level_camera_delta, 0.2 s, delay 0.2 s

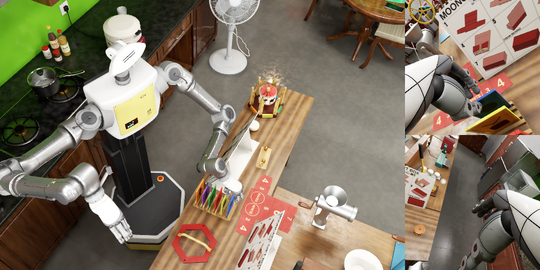R -286 1255 548, 0 100 0, 68 0 -73, 104, tips 9 -10 133, 25 112 135, 6 113 135, -11 113 131. L 169 1721 894, 0 100 0, -90 0 43, 14, tips 16 -35 134, 26 -66 135, 7 -66 135, -11 -43 72. Base. Camera 1898, 1 80 60, 100 -1 0

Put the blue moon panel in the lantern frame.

R500500500500500500500 L499518499500500500501t500500500i500500500m500500500r500500500 B500500500
